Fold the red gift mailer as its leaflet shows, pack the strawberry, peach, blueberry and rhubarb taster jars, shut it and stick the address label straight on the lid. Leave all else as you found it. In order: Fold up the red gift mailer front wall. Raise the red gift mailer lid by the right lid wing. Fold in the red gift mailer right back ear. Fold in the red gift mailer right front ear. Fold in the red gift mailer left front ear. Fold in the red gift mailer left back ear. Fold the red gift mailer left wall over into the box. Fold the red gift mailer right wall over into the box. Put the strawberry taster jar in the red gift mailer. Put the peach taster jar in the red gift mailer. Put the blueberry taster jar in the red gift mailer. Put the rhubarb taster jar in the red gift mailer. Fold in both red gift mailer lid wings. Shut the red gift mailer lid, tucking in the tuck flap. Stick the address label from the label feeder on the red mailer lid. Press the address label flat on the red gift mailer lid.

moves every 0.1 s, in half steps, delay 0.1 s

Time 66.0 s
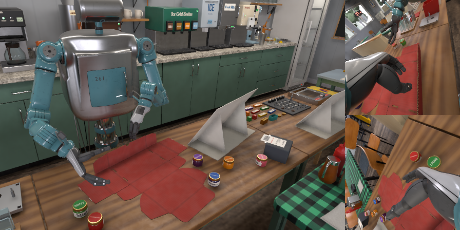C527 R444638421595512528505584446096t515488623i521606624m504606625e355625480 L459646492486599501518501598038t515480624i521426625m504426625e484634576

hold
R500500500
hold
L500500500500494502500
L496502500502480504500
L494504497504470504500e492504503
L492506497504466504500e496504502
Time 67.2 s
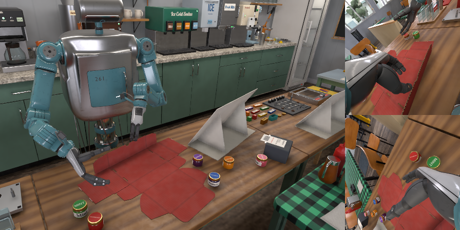C527 R444638421595512528505584446096t515488623i521606624m504606625e355625480 L456648491479598498478497597040t515481624i521425625m504426625e481635576

L492506499504464504500e499498490
L492506499504464504500t500501500m500499500e499498488
L492506497503466506500e499496486
L492506497505466507500e492498485
L492504497503466506500
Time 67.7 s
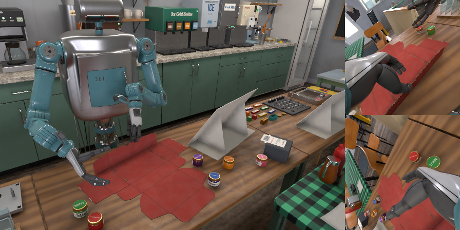C527 R444638421595512528505584446096t515488623i521606624m504606625e355625480 L454650490475597494449492585041t515481624i521425625m504425625e481634574

L492506497503466506500i500499500
L492508497503466506500
L494522497504474504500
L494546495
L496564496500496500500
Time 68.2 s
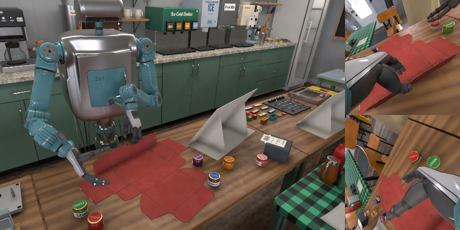C527 R444638421595512528505584446096t515488623i521606624m504606625e355625480 L452653489472596490428486568042t515481624i521425625m504425625e473636572

L496570496e502506522
L496558498500500500500
L500530500
hold
L500500500
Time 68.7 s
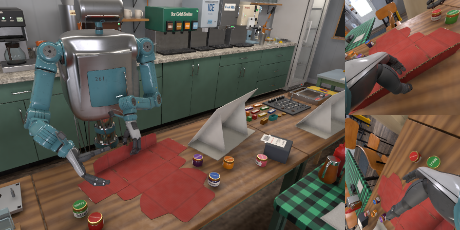C527 R444638421595512528505584446096t515488623i521606624m504606625e355625480 L451666489472596490428486568042t515481624i521425625m504425625e473637576

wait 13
Lt500495500i500505500m500505500
hold
Lt500495500i500505500m500505500
Lt500496500i500505500m500505500
Lt500496500i500505500m500505500
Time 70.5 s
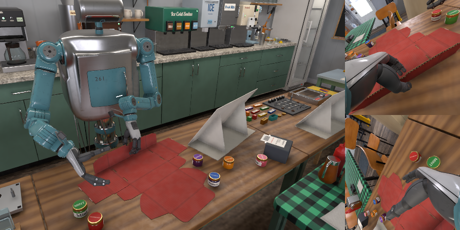C527 R444638421595512528505584446096t515488623i521606624m504606625e355625480 L451666489472596490428486568032t515477624i521429625m504429625e473637576

Lt500496500i500505500m500505500
Lt500496500i500505500m500505500
Lt500496500i500505500m500505500
Lt500496500i500506500m500505500
Lt500496500i500506500m500505500
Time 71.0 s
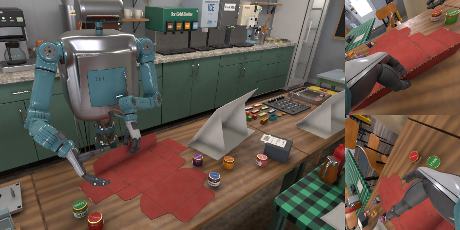C527 R444638421595512528505584446096t515488623i521606624m504606625e355625480 L451666489472596490428486568019t515471624i521437626m504437626e473637576

Lt500496500i500506500m500505500
Lt500496500i500506500m500506500
Lt500495500i500506500m500506500
Lt500495500i500505500m500506500
Lt500499499i500502499m500501499
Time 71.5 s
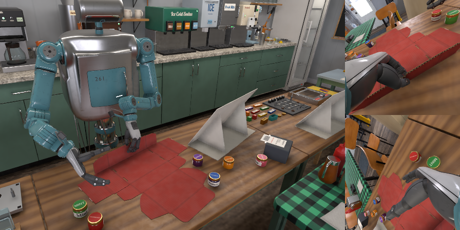C527 R444638421595512528505584446096t515488623i521606624m504606625e355625480 L451666489472596490428486568004t515465624i521446626m504446626e473637576

Lt501489496i499508496m500503497
Lt502479491i498514493m500507496
Lt504471487i498516491m500508496
hold
Lt504470487i499517491m501508497
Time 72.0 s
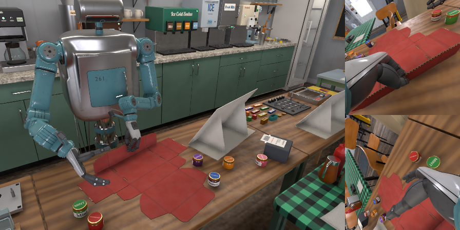C527 R444638421595512528505584446096t515488623i521606624m504606625e355625480 L451666489472596490428486568000t514464624i520451625m504449624e473637576

Lt504471487m501508496
hold
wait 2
L500496500
L498480504
L495462506
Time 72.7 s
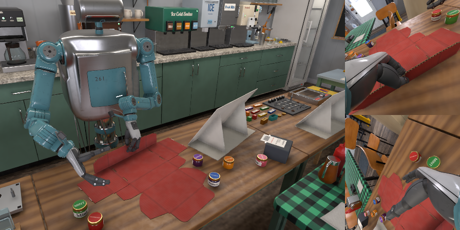C527 R444638421595512528505584446096t515488623i521606624m504606625e355625480 L451666489473596490428486568000t515462624i521450625m504449625e473637576

L493454509498502500500
L493454511498504498500
L495454512496508496500
L495454512494510495500
L495454514494510495500
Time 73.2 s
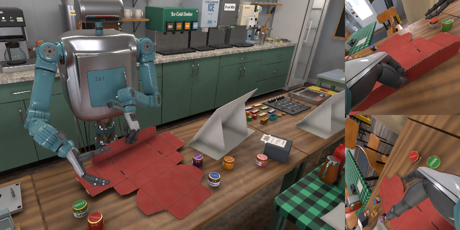C527 R444638421595512528505584446096t515488623i521606624m504606625e355625480 L450655491474596489429489570000t515461624i522449625m504449625e473637575

L496456516495510493500t503474488i497520490m501509495
L497454514495510493500e517494494
L497454514492510495500
L497454514494510495500
L495458514494510495500
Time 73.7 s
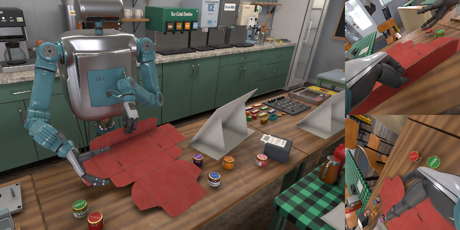C527 R444638421595512528505584446096t515488623i521606624m504606625e355625480 L449643495478596485436497576000t516461624i522449626m505449624e476635573

L495472508496508496500
hold
hold
hold
hold
hold
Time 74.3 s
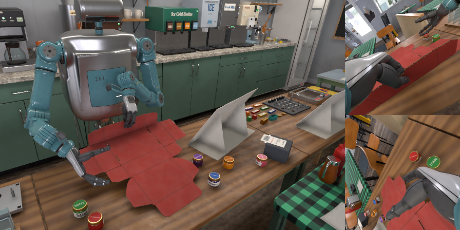C527 R444638421595512528505584446096t515488623i521606624m504606625e355625480 L448637496480597484440500580000t516461624i522449626m505449624e477635572

L502500498
hold
hold
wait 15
R512518499508488503500
R522534498515478506500
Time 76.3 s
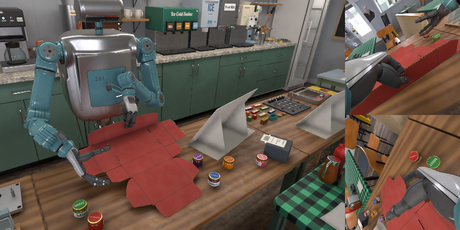C527 R444638421595512528505584446096t515488623i521606624m504606625e355625480 L449637496480597484439500580000t516461624i522449626m505449624e477635572

R530540497519474506500
R530540497519474508500
R530538497517474508500
R530538497515476508500
R524544501510486505500
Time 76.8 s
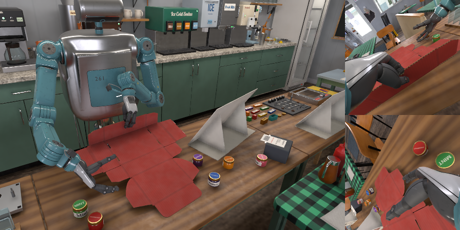C527 R451647421586511550511592462096t515488623i521606624m504606625e369615470 L449637496480597484439500580000t516461624i522449626m505449624e477635572

R515546506 L500498500
R513546509
R517538512
R526524519
R533512528 L500500500
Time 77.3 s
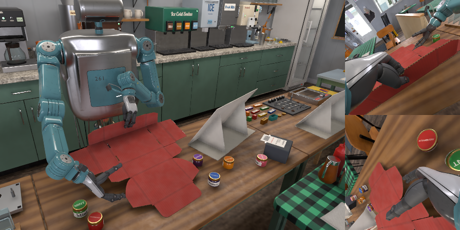C527 R456658423582510556512594467096t515488623i521606624m504606625e380607466 L449637496480597484440500580000t516461624i522449626m505449624e477635572

R537504534
R535500532
R522500520
hold
hold
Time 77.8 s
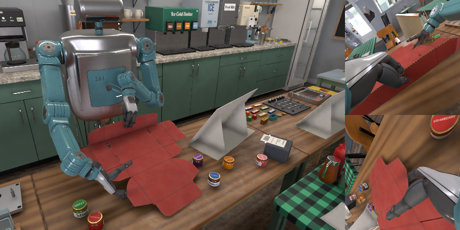C527 R464659430582510556511594466096t515488623i521606624m504606625e382612471 L449637496480597484439500580000t516461624i522449626m505449624e477635572

R500500500i500499500
hold
hold
Ri500501500
hold
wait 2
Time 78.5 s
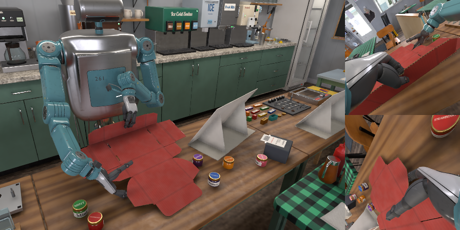C527 R464659430582510556511594466096t515488623i521607624m504606625e382612471 L449637496480597484439500580000t516461624i522449626m505449624e477635572

Ri500499500 L500518500
L500536500
L500548502
L500548500
L498546500
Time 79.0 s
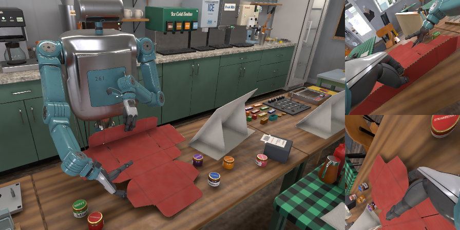C527 R464659430582510556511594466096t515488623i521606624m504606625e382612471 L449643496479597484439500580000t516461624i522449626m505449624e477636576

L498546500e508504521
L500544500
L502544500
Ri500499500 L500544500
L500544502
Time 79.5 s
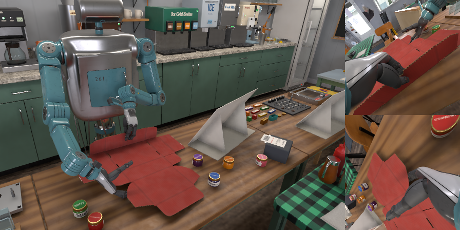C527 R464659430582510556511594466096t515488623i521606624m504606625e382613471 L449655496479597484439500580000t516461624i522449626m505449624e478637582

Ri499498500 L500544500
Ri499495502 L500544500
Ri499493502 L500528500
Ri500492502 L502510500
Ri500495501
